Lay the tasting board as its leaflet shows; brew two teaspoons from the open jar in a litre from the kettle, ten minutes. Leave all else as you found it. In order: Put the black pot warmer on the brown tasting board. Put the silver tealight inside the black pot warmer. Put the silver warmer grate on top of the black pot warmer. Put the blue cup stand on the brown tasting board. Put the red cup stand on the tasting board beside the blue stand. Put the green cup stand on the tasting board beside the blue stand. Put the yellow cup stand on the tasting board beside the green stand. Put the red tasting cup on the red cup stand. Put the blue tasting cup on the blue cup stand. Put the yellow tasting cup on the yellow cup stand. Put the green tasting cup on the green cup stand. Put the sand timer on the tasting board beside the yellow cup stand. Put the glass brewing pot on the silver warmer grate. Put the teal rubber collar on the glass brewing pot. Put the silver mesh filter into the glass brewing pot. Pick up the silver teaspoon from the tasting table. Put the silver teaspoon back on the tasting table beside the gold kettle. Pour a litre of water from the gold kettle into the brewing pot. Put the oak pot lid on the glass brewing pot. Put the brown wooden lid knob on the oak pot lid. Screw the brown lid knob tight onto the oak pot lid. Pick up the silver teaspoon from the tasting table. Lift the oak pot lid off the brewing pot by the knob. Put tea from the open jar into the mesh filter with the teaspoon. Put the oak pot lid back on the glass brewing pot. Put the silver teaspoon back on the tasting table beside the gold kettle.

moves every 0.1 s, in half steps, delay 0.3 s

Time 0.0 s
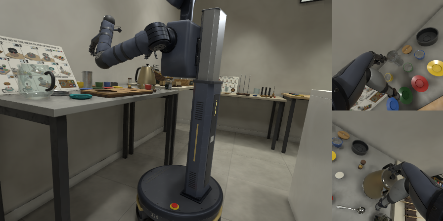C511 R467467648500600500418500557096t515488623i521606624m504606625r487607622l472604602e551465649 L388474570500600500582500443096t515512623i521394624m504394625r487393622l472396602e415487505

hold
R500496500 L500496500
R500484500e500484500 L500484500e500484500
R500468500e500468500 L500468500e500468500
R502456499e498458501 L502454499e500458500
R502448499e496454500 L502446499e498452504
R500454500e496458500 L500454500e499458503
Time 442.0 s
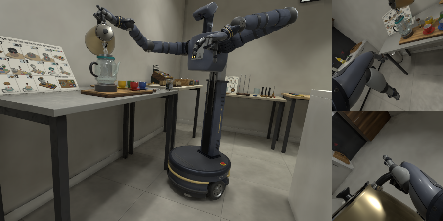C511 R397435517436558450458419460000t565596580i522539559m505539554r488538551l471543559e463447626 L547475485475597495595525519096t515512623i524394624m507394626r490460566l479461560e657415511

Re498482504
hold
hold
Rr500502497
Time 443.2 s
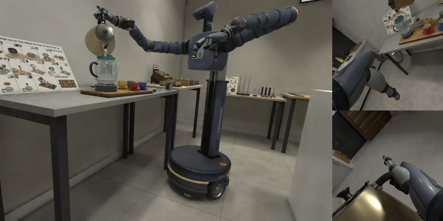C511 R397434517436558450458419459000t565596580i522539559m505539554r488538550l471543559e463447626 L547475485475597495595525519096t515512623i524394624m507394626r490460566l479461560e657414511

hold
hold
hold
hold
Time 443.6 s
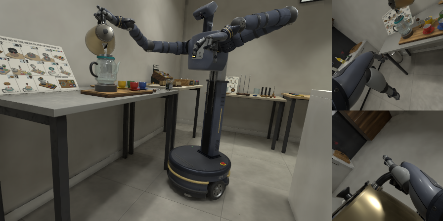C511 R397434517436558450458419459000t565596580i522539559m505539554r488538550l471543559e463447626 L547475485475597495595525519096t515512623i524394624m507394626r490460566l479461560e657414511

hold
hold
hold
hold
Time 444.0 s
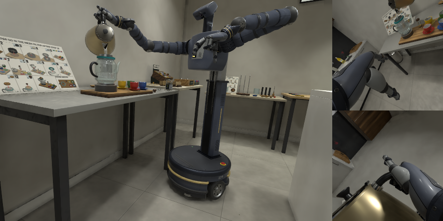C511 R397434517436558450458419459000t565596580i522539559m505539554r488538550l471543559e463447626 L547475485475597495595525519096t515512623i524394624m507394626r490460566l479461560e657414511

hold
hold
hold
hold
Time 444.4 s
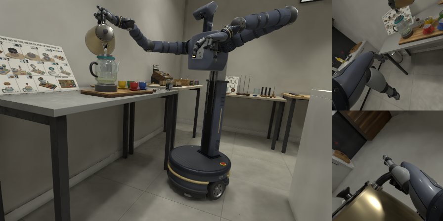C511 R397434517436558450458419459000t565596580i522539559m505539554r488538550l471543559e463446626 L547475485475597495595525519096t515512623i524394624m507394626r490460566l479461560e657414511

hold
hold
hold
hold
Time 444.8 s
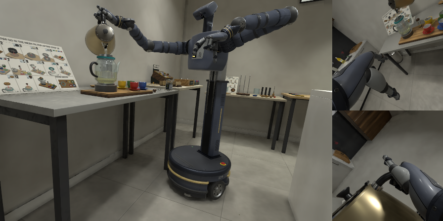C511 R397434517436559450458419459000t565596580i522539559m505539554r488538550l471543559e463446626 L547475485475597495595525519096t515512623i524394624m507394626r490460566l479461560e657414511

hold
hold
hold
hold
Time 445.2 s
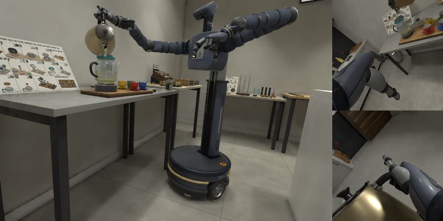C511 R397434517436559450458419459000t565596580i522539559m505539554r488538550l471543559e463446626 L547475485475597495595526519096t515512623i524394624m507394626r490460566l479461560e657414511

hold
hold
hold
hold
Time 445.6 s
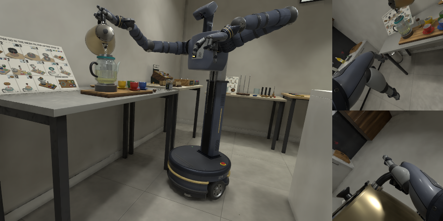C511 R397434517436559450458419459000t565596580i522539559m505539554r488538550l471543559e463446626 L547475485475597495595526519096t515512623i524394624m507394626r490460566l479461560e657414511

hold
hold
hold
hold
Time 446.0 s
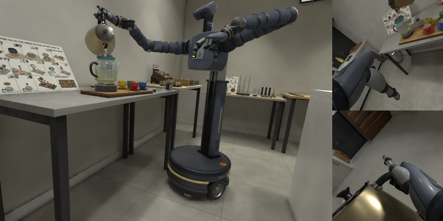C511 R397434517436559450458419459000t565596580i522539559m505539554r488538550l471543559e463446626 L547475485475597495595526519096t515512623i524394624m507394626r490460566l479461560e657414511

hold
hold
hold
hold
